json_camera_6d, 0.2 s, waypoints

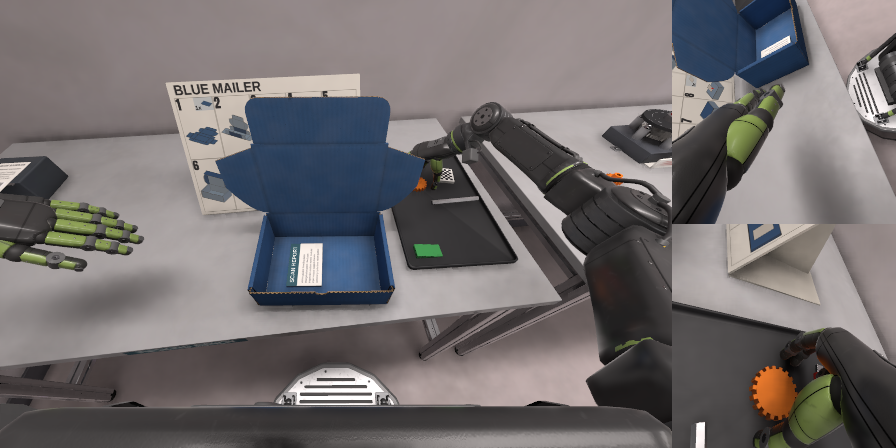R 229 -124 697, -1 61 79, -90 -35 26, 83, tips 15 -2 124, 24 95 125, 6 96 125, -10 40 66, -21 39 59. L -415 64 366, -13 65 75, -93 18 -32, 29, tips 55 -104 74, 27 -143 97, 4 -153 102, -17 -145 98, -40 -122 85. Base. Head 0 52. Camera 1312, 0 -61 -79
{"right": {"position": [0.229, -0.124, 0.697], "rotation": [-0.433, 0.711, -0.553, -0.901, -0.346, 0.261], "gripper": 0.083, "thumb": [0.015, -0.002, 0.124], "index": [0.024, 0.095, 0.125], "middle": [0.006, 0.096, 0.125], "ring": [-0.010, 0.040, 0.066], "little": [-0.021, 0.039, 0.059]}, "left": {"position": [-0.415, 0.064, 0.366], "rotation": [0.340, 0.740, -0.580, -0.931, 0.180, -0.316], "gripper": 0.029, "thumb": [0.055, -0.104, 0.074], "index": [0.027, -0.143, 0.097], "middle": [0.004, -0.153, 0.102], "ring": [-0.017, -0.145, 0.098], "little": [-0.040, -0.122, 0.085]}, "base": [0.000, 0.000, 0.000], "head": [-0.001, 0.908]}

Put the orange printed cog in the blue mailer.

{"right": {"position": [0.230, -0.123, 0.698], "rotation": [-0.427, 0.711, -0.559, -0.904, -0.346, 0.251], "gripper": 0.073, "thumb": [0.015, 0.003, 0.124], "index": [0.024, 0.089, 0.125], "middle": [0.007, 0.091, 0.125], "ring": [-0.010, 0.040, 0.066], "little": [-0.021, 0.039, 0.059]}, "left": {"position": [-0.415, 0.064, 0.366], "rotation": [0.340, 0.741, -0.580, -0.931, 0.180, -0.316], "gripper": 0.028, "thumb": [0.055, -0.104, 0.074], "index": [0.027, -0.143, 0.097], "middle": [0.003, -0.152, 0.103], "ring": [-0.017, -0.145, 0.098], "little": [-0.040, -0.122, 0.085]}, "base": [0.000, 0.000, 0.000], "head": [0.008, 0.906]}
